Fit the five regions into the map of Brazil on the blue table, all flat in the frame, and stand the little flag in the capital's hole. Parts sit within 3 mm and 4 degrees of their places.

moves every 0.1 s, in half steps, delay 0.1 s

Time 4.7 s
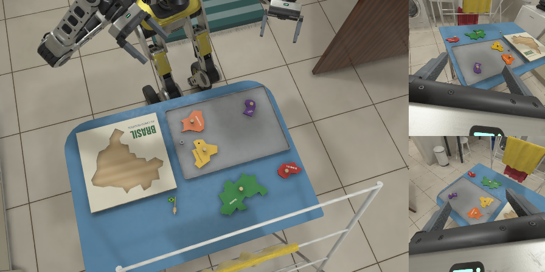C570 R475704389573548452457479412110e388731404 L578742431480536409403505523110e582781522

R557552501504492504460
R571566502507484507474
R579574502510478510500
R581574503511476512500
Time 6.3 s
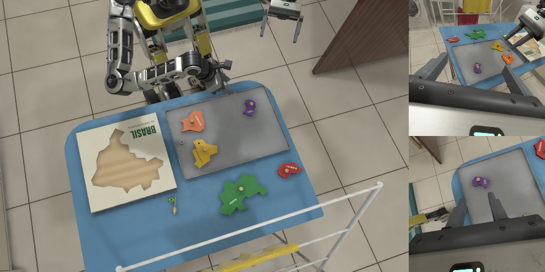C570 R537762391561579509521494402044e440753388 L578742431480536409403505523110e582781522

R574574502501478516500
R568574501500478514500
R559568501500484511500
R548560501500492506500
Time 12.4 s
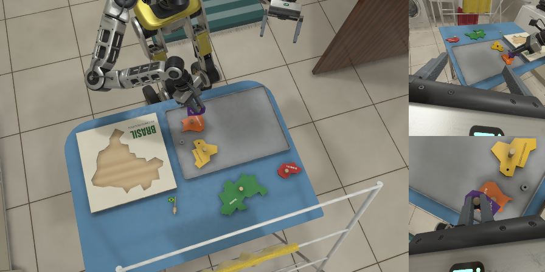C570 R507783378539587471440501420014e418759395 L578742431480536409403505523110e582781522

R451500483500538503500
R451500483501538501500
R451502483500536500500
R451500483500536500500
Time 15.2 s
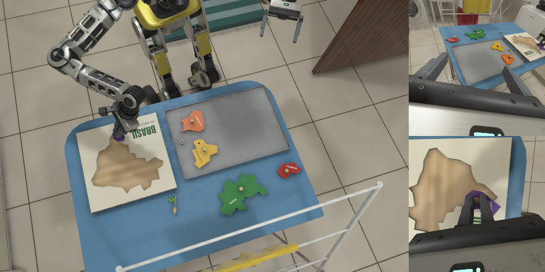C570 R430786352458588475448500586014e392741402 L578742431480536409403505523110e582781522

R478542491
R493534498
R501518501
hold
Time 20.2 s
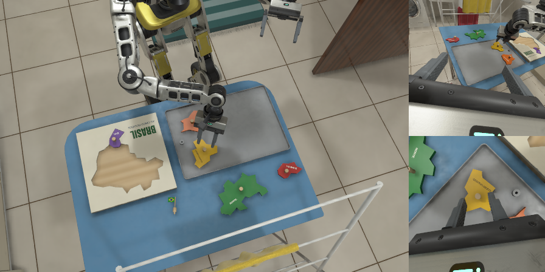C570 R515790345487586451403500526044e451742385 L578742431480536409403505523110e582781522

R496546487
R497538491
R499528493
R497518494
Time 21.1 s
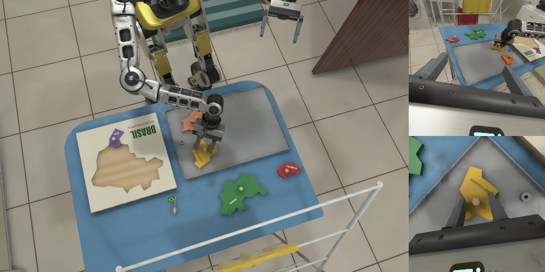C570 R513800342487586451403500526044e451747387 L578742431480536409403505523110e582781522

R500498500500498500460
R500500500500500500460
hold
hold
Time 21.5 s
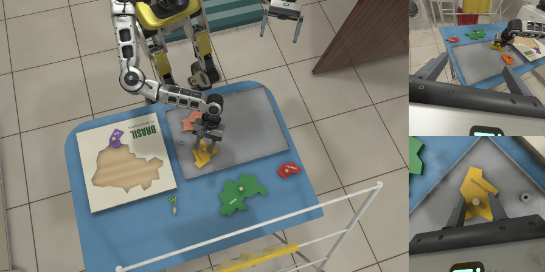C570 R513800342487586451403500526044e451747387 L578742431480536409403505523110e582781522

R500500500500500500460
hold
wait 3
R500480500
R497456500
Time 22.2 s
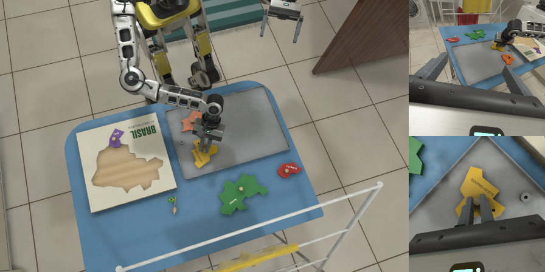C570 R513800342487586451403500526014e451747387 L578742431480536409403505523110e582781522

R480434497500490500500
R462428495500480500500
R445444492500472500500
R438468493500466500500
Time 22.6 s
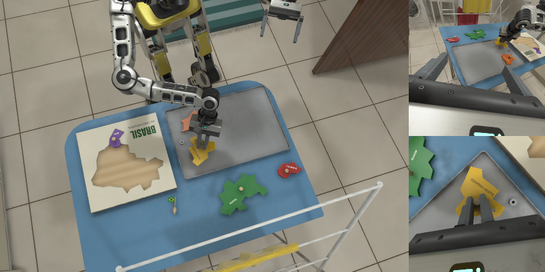C570 R509788341491586450402500518014e444741384 L578742431480536409403505523110e582781522

R434488492500462500500
R432496493500462500500
R432498493500462500500
R432500493501462501500
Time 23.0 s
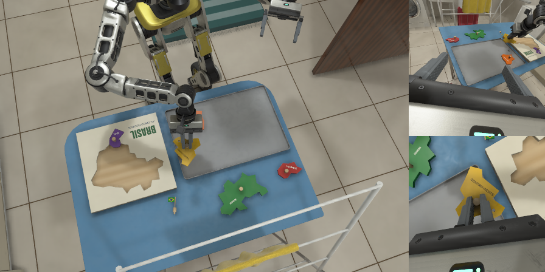C570 R495784340504586449400500491014e423738386 L578742431480536409403505523110e582781522

R431502491501462501500
R431500491500464500500
R432498493500464500500
R432500493500462500500
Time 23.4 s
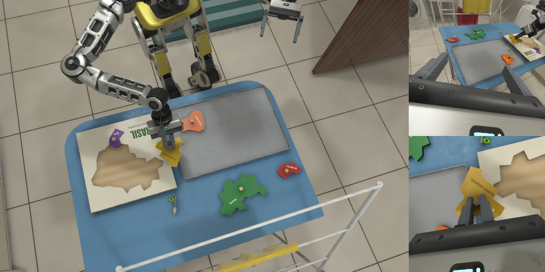C570 R481784338518586453407500464014e404735392 L578742431480536409403505523110e582781522

R432500493500462500500
R429500493500462500500
R429500493500462500500
R431500491500462500500
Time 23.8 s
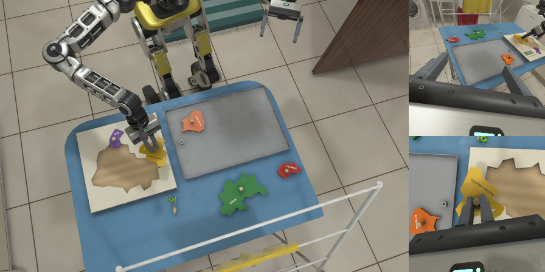C570 R466784337531586460421500439014e391731401 L578742431480536409403505523110e582781522

R432500493500462500500
R431502494500462500500
R428508494499462501500
R428514494499464501500
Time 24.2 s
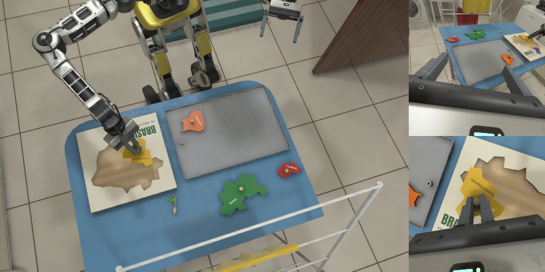C570 R451784335541586470440500420014e384728408 L578742431480536409403505523110e582781522

R439528494500474500500
R458542496500486500500
R479544498
R493536498499498501500
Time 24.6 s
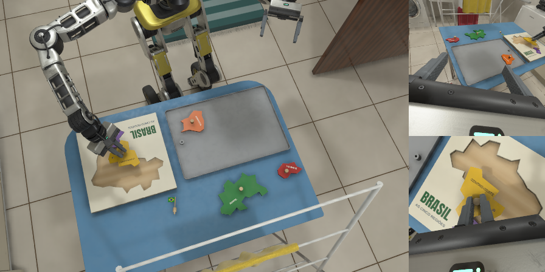C570 R438789334546586478457500410014e382727410 L578742431480536409403505523110e582781522

R500520500
R500506500
hold
R500500500
hold
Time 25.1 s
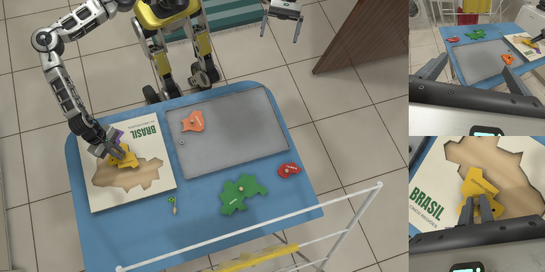C570 R437794334546586478457499410014e382728409 L578742431480536409403505523110e582781522

R500502500
R500506500501500499500
R500510500
R500512500
R500510500
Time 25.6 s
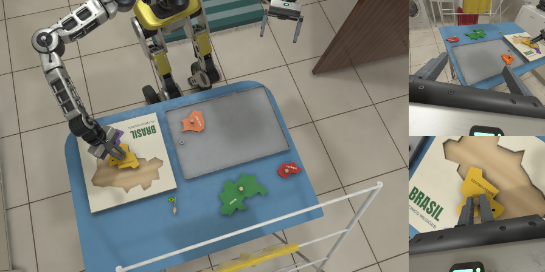C570 R437796334546586478458500409014e383729409 L578742431480536409403505523110e582781522

R500510500
hold
hold
hold
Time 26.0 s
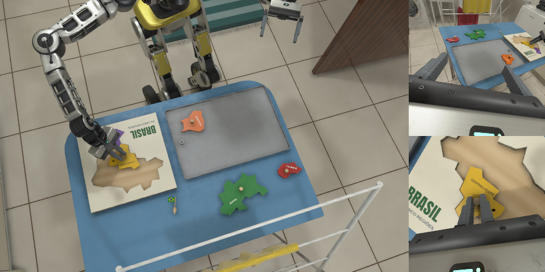C570 R437798334546586478457500410014e383729409 L578742431480536409403505523110e582781522

R500500500500500500522
hold
hold
hold
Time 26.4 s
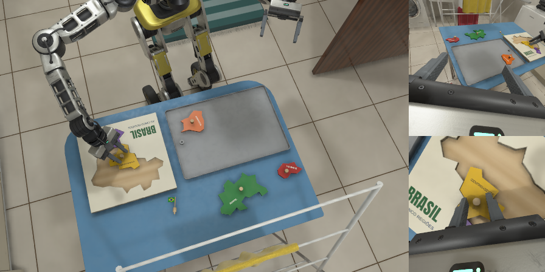C570 R437798334546586478457500410036e383729409 L578742431480536409403505523110e582781522

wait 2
R494478503500500500508
R493454507
R509432521500498500500
R535430539
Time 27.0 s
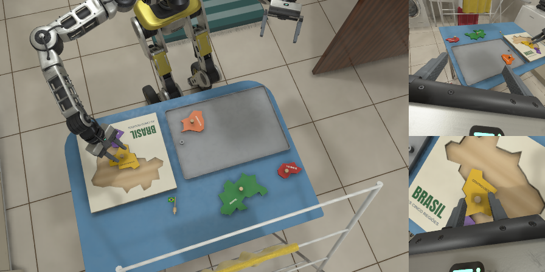C570 R436791335546586478457500410044e382728410 L578742431480536409403505523110e582781522

R563450551500496500500
R584478556501496501500
R594492554501496501500
R595498556500496500500
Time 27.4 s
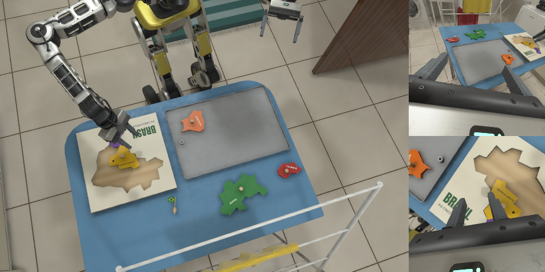C570 R451782346546586480460500408044e380725413 L578742431480536409403505523110e582781522

R595500556500496500500
R595500556500496500500e525512468
R595500556500496500500
R595500556500496500500
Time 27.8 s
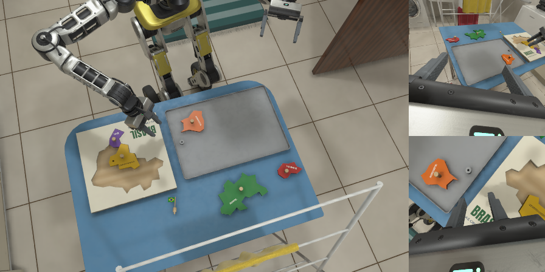C570 R471782358546586481462499407044e384728408 L578742431480536409403505523110e582781522

R595504556503496500500
R592508553503496500500
R581518544
R566526534500498500500
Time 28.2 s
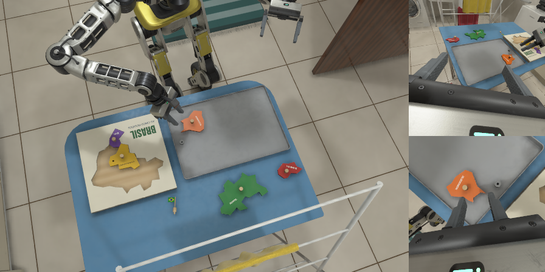C570 R491783369546587483465500406044e394733398 L578742431480536409403505523110e582781522

R543530519
R523528506
R508516500
R503506500
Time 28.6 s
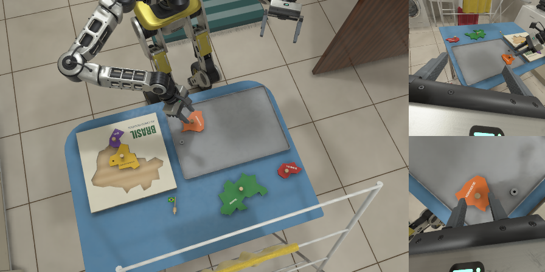C570 R500789373546587483466500406044e403738394 L578742431480536409403505523110e582781522

hold
hold
R504520499
R510538496
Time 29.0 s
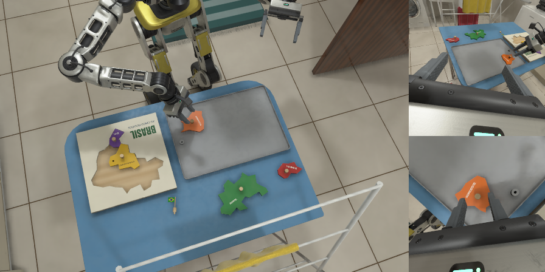C570 R500790373547587483466500406044e403738394 L578742431480536409403505523110e582781522

R510544496
R510536496e510508496
R507528499
R506518497
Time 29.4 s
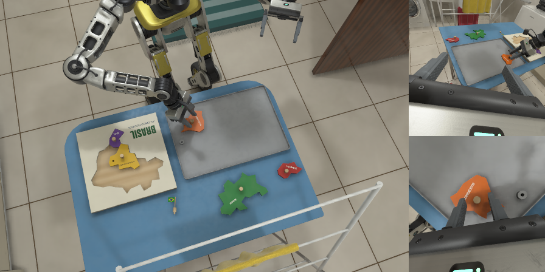C570 R502798372547587483466500406044e405741393 L578742431480536409403505523110e582781522

hold
hold
hold
hold
R500500500500500500460
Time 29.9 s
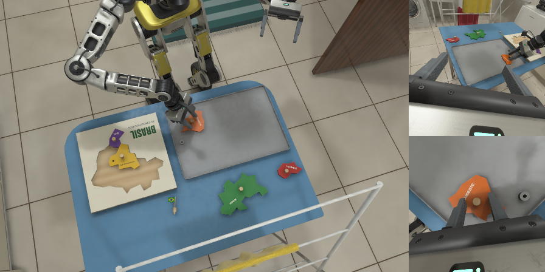C570 R503800372547587483466500406044e406742393 L578742431480536409403505523110e582781522

R500500500500500500460
R500500500500500500473
hold
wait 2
R500480500
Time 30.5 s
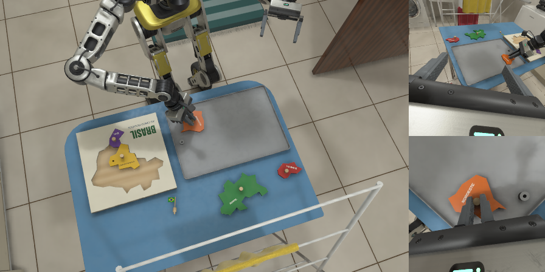C570 R502800372547587483466500406014e406742393 L578742431480536409403505523110e582781522

R497458497
R483436488500508500500
R467426477500518500500
R454444469500528500500
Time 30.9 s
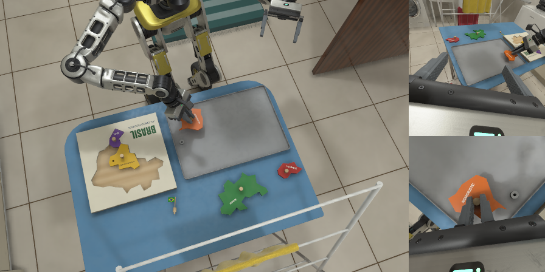C570 R500790370546587481462500408014e405739393 L578742431480536409403505523110e582781522

R446470463500534500500
R444488462500536500500
R443494461500536500500
R443498461500536500500
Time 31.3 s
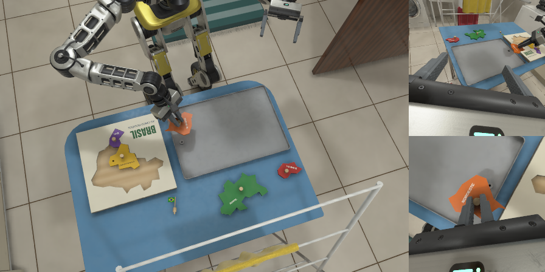C570 R489784362540587470440500420014e397735396 L578742431480536409403505523110e582781522

R443500461500536500500
R444500462500536500500
R444500462499538501500
R444500462499538501500
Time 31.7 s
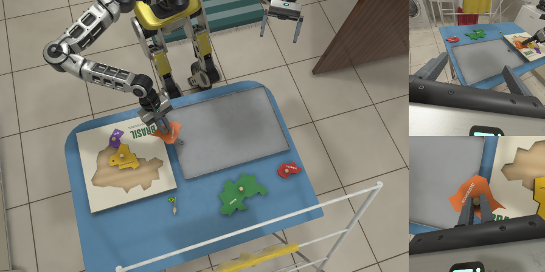C570 R476783354531587461421500439014e392733400 L578742431480536409403505523110e582781522

R443500461500536500500
R443500461500536500500
R443500463501536501500
R443500463501536501500
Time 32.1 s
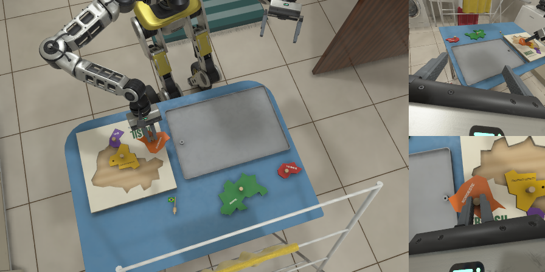C570 R464784346518587454407500463014e389731403 L578742431480536409403505523110e582781522

R444500462500536500500
R444500462499536501500
R444500462499536501500
R443500463500538500500e500490497
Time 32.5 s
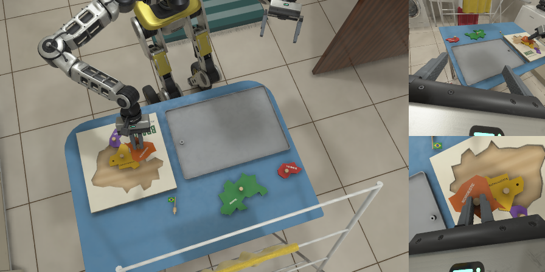C570 R452784338505587451401500489014e388731403 L578742431480536409403505523110e582781522

R443500463500538500500e504494496
R443498463500536500500
R444502465500536500500
R444500462499536501500
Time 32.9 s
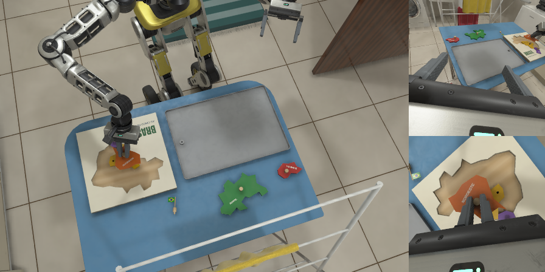C570 R439784330492587452401500517014e389730403 L578742431480536409403505523110e582781522

R444500462499536501500
R437506460500536500500
R436514459500534500500
R447530465500522500500
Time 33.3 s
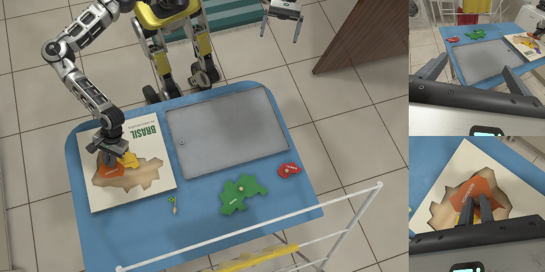C570 R426785321479587456410500543014e391731401 L578742431480536409403505523110e582781522

R464542477499510501500
R480542488499504501500
R494532497
R501518499
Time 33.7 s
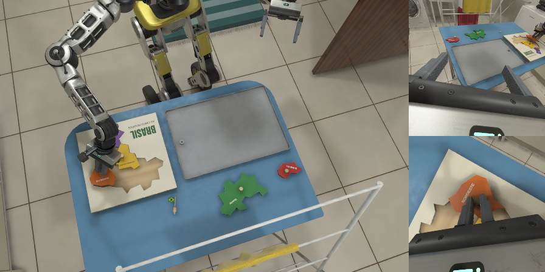C570 R419793317475587457414499551014e393734399 L578742431480536409403505523110e582781522

hold
hold
hold
R500504500
R500508500501498499500
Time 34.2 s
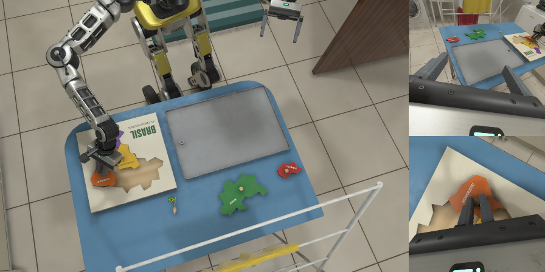C570 R420794317475587457414500550014e394735399 L578742431480536409403505523110e582781522

R501510501
R500510500
R500512500
R500512500
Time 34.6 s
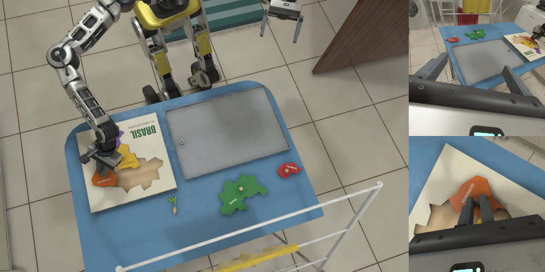C570 R420797317476587458413500550014e394735399 L578742431480536409403505523110e582781522

hold
hold
hold
R500502500500500500522
hold
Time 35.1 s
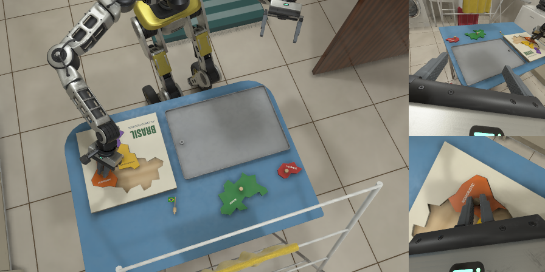C570 R420798317476587457413500550014e394736399 L578742431480536409403505523110e582781522

hold
hold
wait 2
R503476506
R505452511
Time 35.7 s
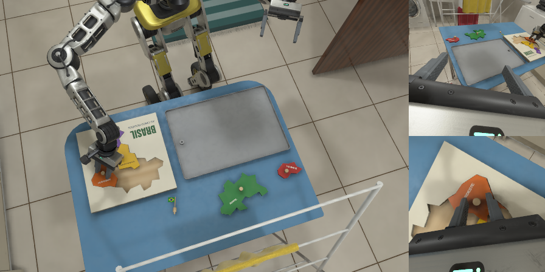C570 R420798317476587457413500550036e394736399 L578742431480536409403505523110e582781522

R508434514
R510430516
R507440513
R505458509
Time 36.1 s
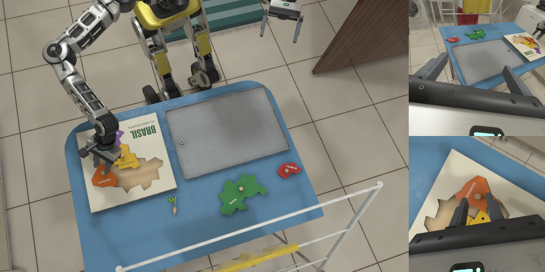C570 R421785319476587457413500549036e392732401 L578742431480536409403505523110e582781522

R503478506
hold
R500500500
hold
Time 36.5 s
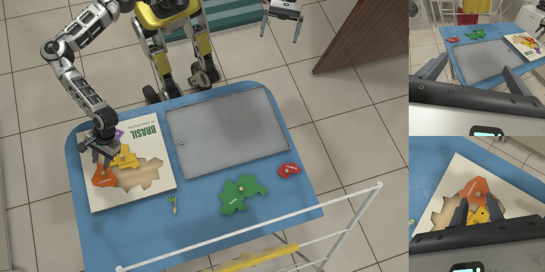C570 R422779321476587457413500550036e391731401 L578742431480536409403505523110e582781522

hold
hold
B504500495
B516500481
R499502499 B532499464
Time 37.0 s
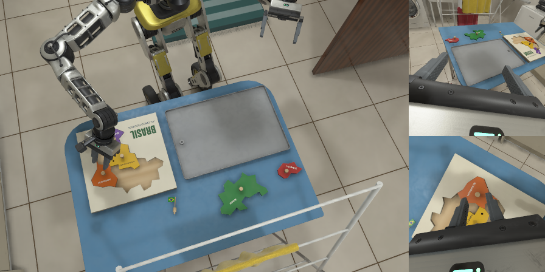C570 R421779321475587458414500550036e391731401 L578742429479536409403505524110e582781521

L500502494 B541498454
R499504499 L500502494 B538498457
B525499471
R500496503 B510500492
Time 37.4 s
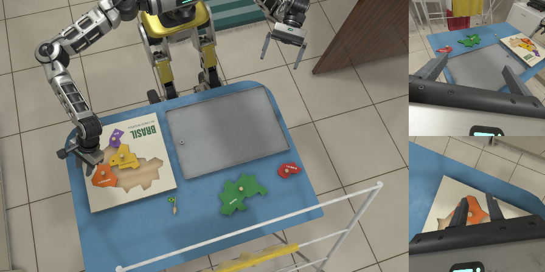C570 R406780315470587461421500561036e387731399 L576742402468536413407505536110e592781496

R503496500 L500498506 B505500513
B508501532
R504502496 L503502500 B515501547
R506502497 B521501558
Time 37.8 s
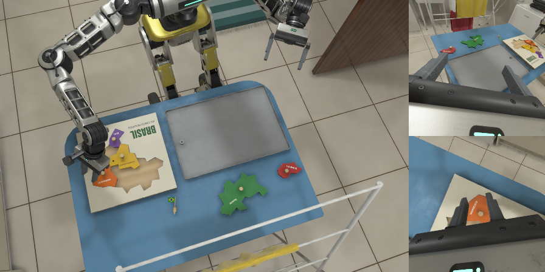C570 R417780308472587460417500556036e391731393 L582742405473536411405505531110e593781494

L501500501 B524501565
B524501566
L501500501 B522501561
B518501552
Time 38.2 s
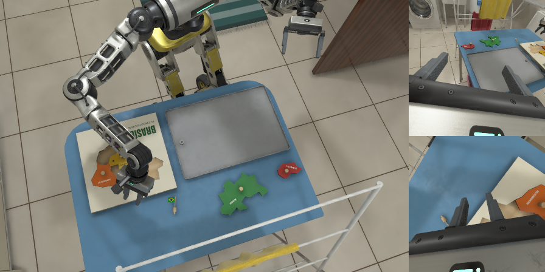C570 R457780288480587455408500540036e414731367 L599742415490536407401505512110e593781505

B513501538
L499500499 B507500521
R496498501
R494500500500500500500 L497498497
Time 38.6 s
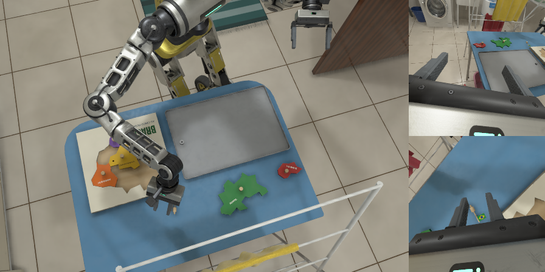C570 R478780281485587453405499530036e430731353 L608742422499536407400505503110e592781512

hold
hold
hold
R521500508500500500508
R545500518500496500500
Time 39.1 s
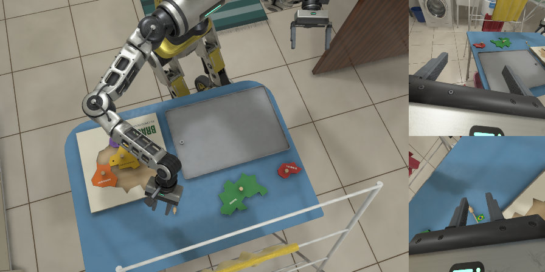C570 R476780282484587453405499531036e430731354 L607742421499536407400505503110e592781512

R574500528500490500500
R593502536500484500500
R604502539500478500500
R605502540500474500500
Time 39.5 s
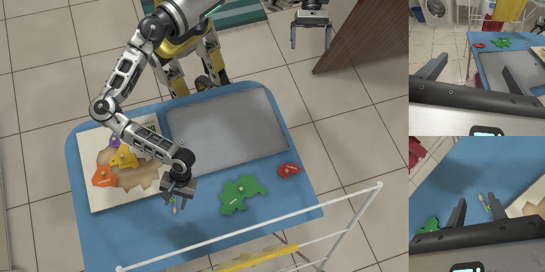C570 R491780287488587453403499524044e436733351 L607742421499536407400505503110e592781512

R602502540500472500500
R602504540499472499500
R602504540499472499500
R605502540500472500500
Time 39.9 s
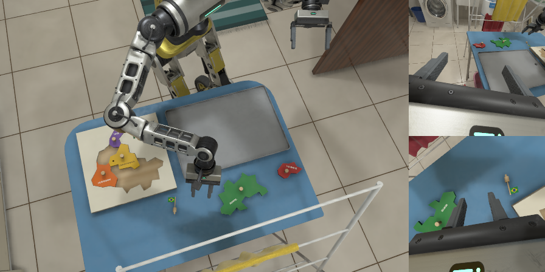C570 R513780296498587451400500504044e447736347 L607742421499536407400505503110e592781512

R605502540500474500500e565504490
R602502540500474500500
R602502540499472499500
R604502542499472499500
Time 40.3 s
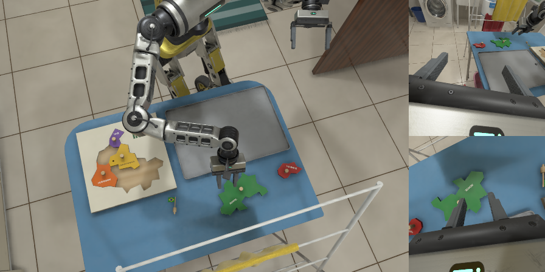C570 R536781305507587451401499484044e461738345 L607742421499536407400505503110e592781512

R602502540500474500500
R605504540500474500500
R605506540499472499500
R604506539499472499500
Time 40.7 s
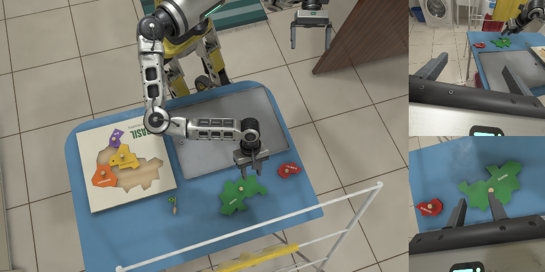C570 R558781313517587453406499465044e477740346 L607742421499536407400505503110e592781512

R602510538499474499500
R601516536500476500500
R587522530501482499500
R570526521500488497500
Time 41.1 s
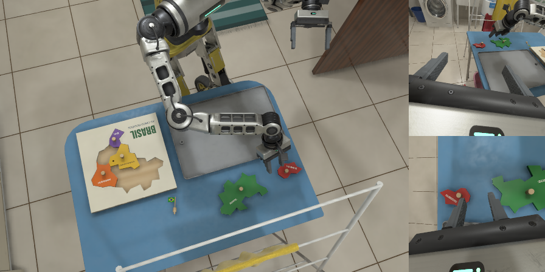C570 R581784322526587457415499447044e495740351 L607742421499536407400505503110e592781512

R546528511
R525526503
R510516499500500500500
R501506499
